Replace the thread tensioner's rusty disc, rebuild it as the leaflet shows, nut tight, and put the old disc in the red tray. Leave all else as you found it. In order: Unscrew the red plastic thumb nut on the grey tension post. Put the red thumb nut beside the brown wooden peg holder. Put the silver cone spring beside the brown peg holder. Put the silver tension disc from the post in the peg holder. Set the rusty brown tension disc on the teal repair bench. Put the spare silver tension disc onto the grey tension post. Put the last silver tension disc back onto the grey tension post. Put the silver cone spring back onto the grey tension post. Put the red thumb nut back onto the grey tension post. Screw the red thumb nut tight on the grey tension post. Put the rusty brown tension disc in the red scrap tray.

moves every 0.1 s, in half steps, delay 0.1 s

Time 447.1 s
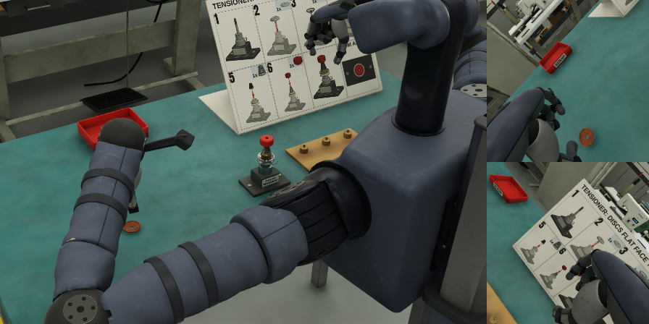C536 R548666589500600500421500562029t515516624i515577625m507543574r490540566l479539560e630664595 L453695498500600500528500404028t516483606i516423607m506456574r491460566l479461560e453665397

L503500495 B503500500
L503498495 B503500500
hold
L502500499 B501500500
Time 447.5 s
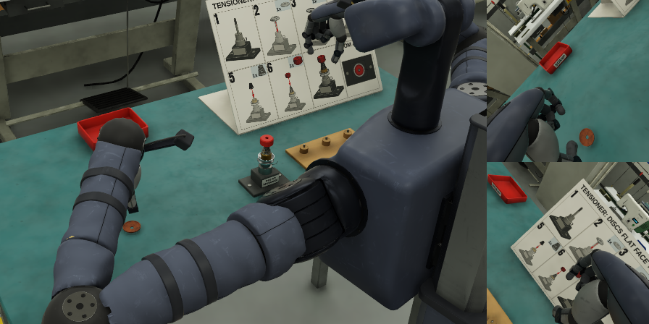C536 R546666590500600500421500562029t515516624i515577625m507543574r490540566l479539560e629664596 L453695498500600500528500404028t516483606i516423607m506456574r491460566l479461560e453663396

hold
hold
hold
L500502500500502500500
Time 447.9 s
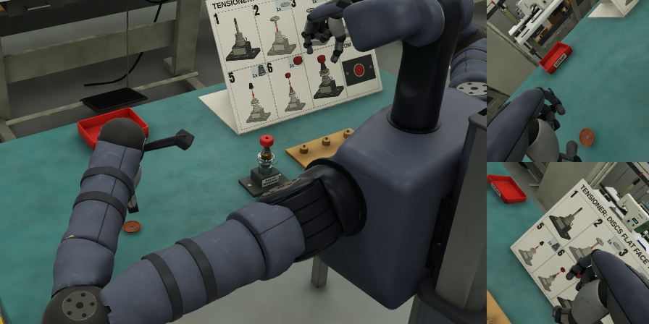C536 R546666591500600500421500562029t515516624i515577625m507543574r490540566l479539560e629664596 L453695498500600500528500404028t516483606i516423607m506456574r491460566l479461560e453663396

L500504500500506500500
L500506500500512500500
L500510500500516500500
L499514498500520500500
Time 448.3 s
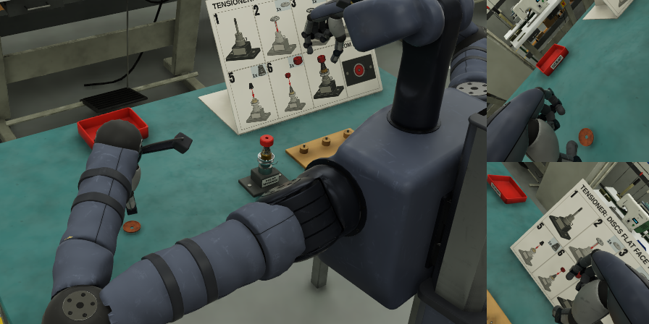C536 R546666591500600500421500562029t515516624i515577625m507543574r490540566l479539560e629664596 L453696498500600500522500402028t516483606i516423607m506456574r491460566l479461560e454663396

L499516498500526500500
L499518498500528500500
L500520500500530500500
L500522500500532500500
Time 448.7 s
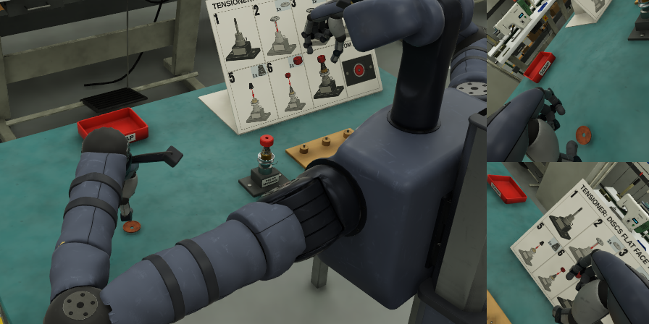C536 R546666591500600500421500562029t515516624i515577625m507543574r490540566l479539560e629664596 L452700498500600500503500400028t516483606i516423607m506456574r491460566l479461560e454663395

L500522500500532500500
L500520500500530500500
L502518499500530500500
L500518497500530500500
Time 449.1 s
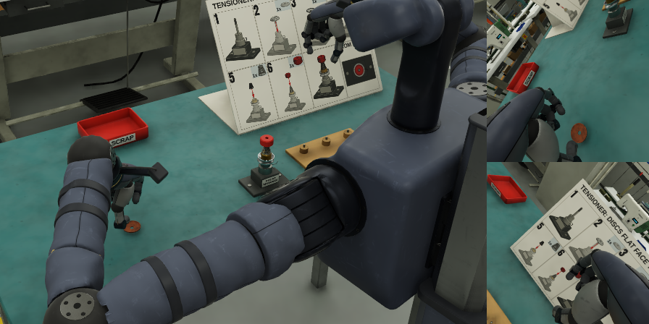C536 R546666591500600500421500562029t515516624i515577625m507543574r490540566l479539560e629664596 L453705498500600500479500402028t516483606i516423607m506456574r491460566l479461560e453665397

L499518498500526500500
L499514498500522500500
L499512498500518500500
L500508500500514500500
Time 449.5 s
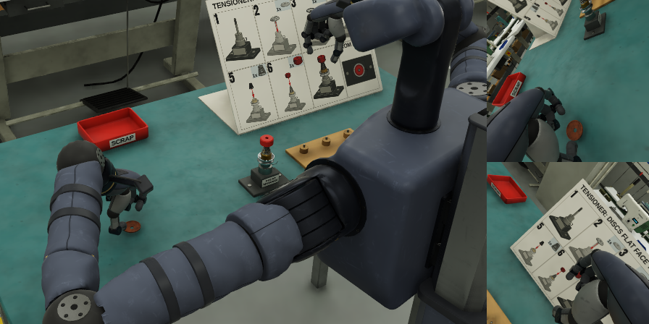C536 R546666591500600500421500562029t515516624i515577625m507543574r490540566l479539560e629664596 L452708498500600500460500408028t516483606i516423607m506456574r491460566l479461560e452668399

L500504500500508500500
L499502498500504500500
hold
hold
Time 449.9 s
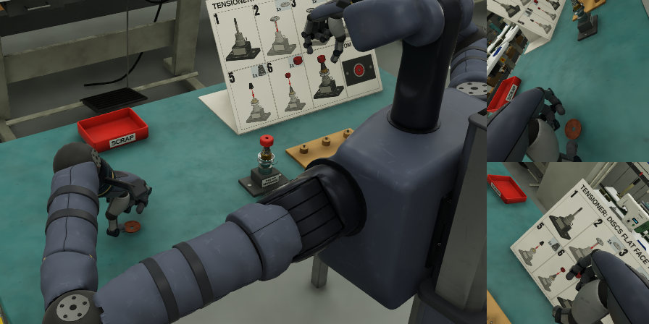C536 R546666591500600500421500562029t515516624i515577625m507543574r490540566l479539560e629664596 L452709498500600500455500411028t516483606i516423607m506456574r491460566l479461560e452669400

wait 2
L501500502
L503504500
L503506500
L503508500
L501510502
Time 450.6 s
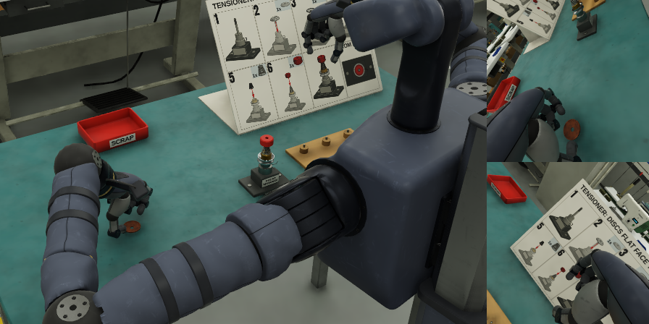C536 R546666591500600500421500562029t515516624i515577625m507543574r490540566l479539560e629664596 L452710498500600500455500411028t516483606i516423607m506456574r491460566l479461560e452670400

L500510500
L500510500
L500508500
L500508500
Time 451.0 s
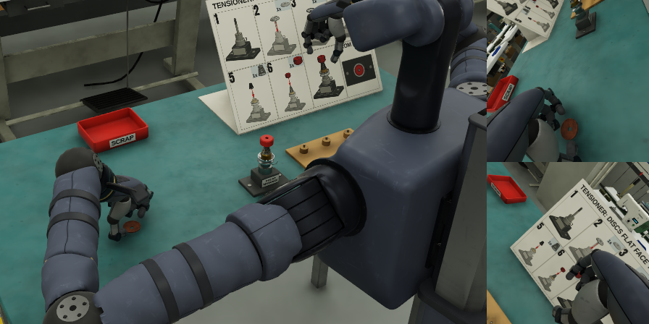C536 R546666591500600500421500562029t515516624i515577625m507543574r490540566l479539560e629664596 L453712498500600500455500411028t516483606i516423607m506456574r491460566l479461560e452670400

L498508501
L498506501
L500500500
Li500500501
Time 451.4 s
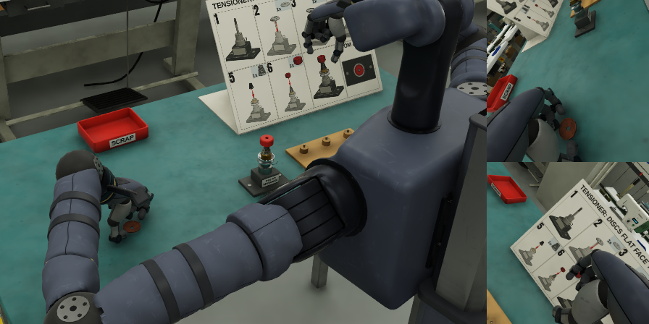C536 R546666591500600500421500562029t515516624i515577625m507543574r490540566l479539560e629663596 L453713498500600500455500411028t516483606i516423607m506456574r491460566l479461560e452670400

hold
hold
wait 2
Lt501495500i501505500
hold
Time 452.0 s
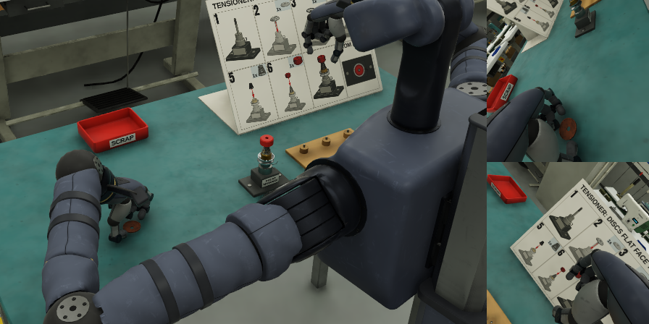C536 R546666591500600500421500562029t515516624i515577625m507543574r490540566l479539560e629664596 L453713498500600500455500411028t516483606i516424608m506456574r491460566l479461560e452670400

Li500505500
Lt500498500i500505500
Li500505500
Lt500499500i501505500
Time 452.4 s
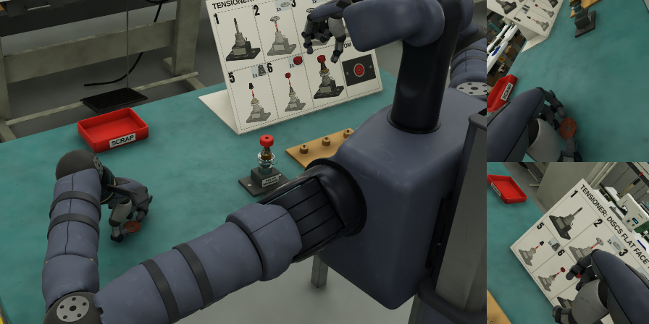C536 R546666591500600500421500562029t515516624i515577625m507543574r490540566l479539560e629664596 L453713498500600500455500411019t517477606i517431607m506456574r491460566l479461560e452670400

Lt500504500i501505500
Lt500499500i500501500
Lt500495499i500502499m500500498r499500498l500499498
L500502500m500500497r500500497l501500497
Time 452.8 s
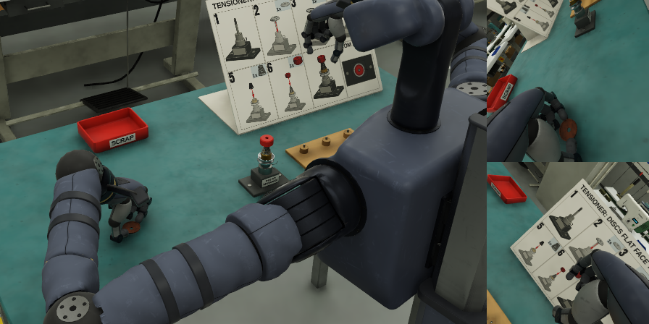C536 R546666591500600500421500562029t515516624i515577625m507543574r490540566l479539560e629664596 L453713498500600500455500411018t517478607i518434608m506456574r491460566l479461560e452670400

Lt501495499i501504499m500500497r500500497l501500497
Lm500500497r500500497l501500497
Lm500500497r500500497
Lt500497499m500500497r500500497l500500498
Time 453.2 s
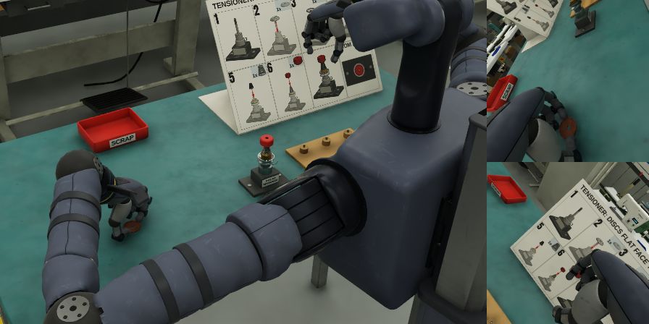C536 R546666591500600500421500562029t515516624i515577625m507543574r490540566l479539560e629664596 L453713498500600500455500411016t517476607i518433608m506456570r490460562l479461556e452670400

Lm500500497r500499497l500500498
hold
Lm500500497l500499498
L500502500
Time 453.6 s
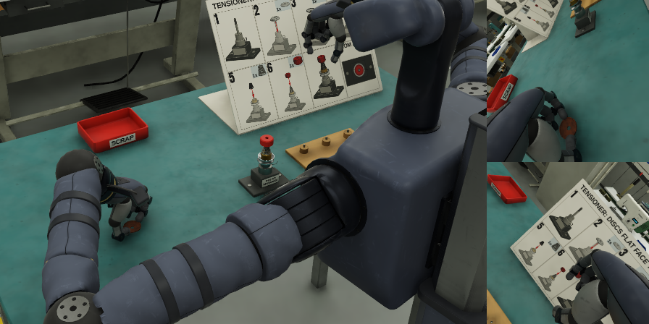C536 R546666591500600500421500562029t515516624i515577625m507543574r490540566l479539560e629664596 L453713498500600500455500411015t517475606i518433608m506456566r490459559l479460554e452670400

Lm500499498r499499499l500499499
hold
hold
L500496500
L500492500
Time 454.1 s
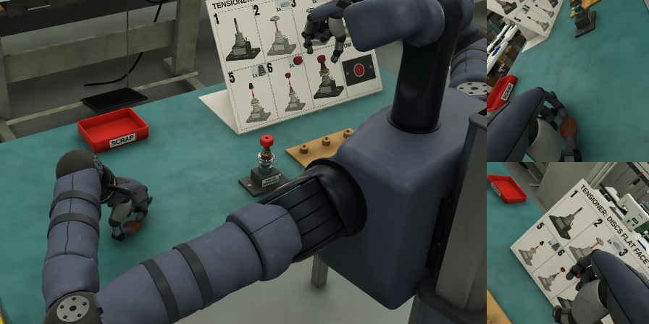C536 R546666591500600500421500562029t515516624i515577625m507543574r490540566l479539560e629664596 L453713498500600500455500411015t517475607i518433608m506455564r490459558l478459552e452670400

L500482500m500500501r500499500
L501472502i500504498
L500462503t499499499
L499458508m500500501l500500501
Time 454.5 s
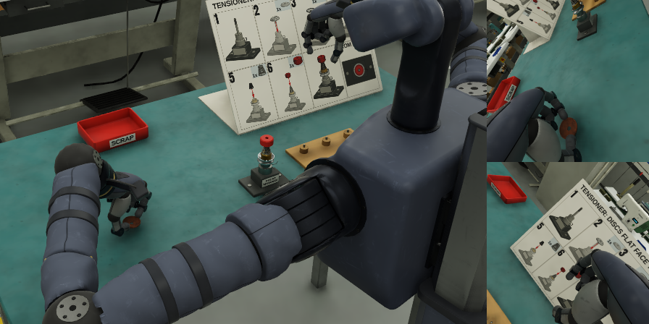C536 R546666591500600500421500562029t515516624i515577625m507543574r490540566l479539560e629664596 L453709498500600500455500411015t517475607i518433608m506455565r490458558l478459552e451670400

L494462525
L488470543
L485484558
L484496567
